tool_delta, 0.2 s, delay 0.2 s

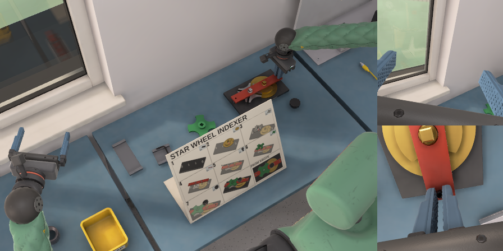R 348 1591 1274, 0 100 1, -56 -1 83, 8. L -396 1110 689, 6 7 100, 99 10 -7, 110. Base. Camera 1647, -1 84 54, 100 1 0

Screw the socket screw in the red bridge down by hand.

R500499500499500602492 L500500500500500500500 B500500500
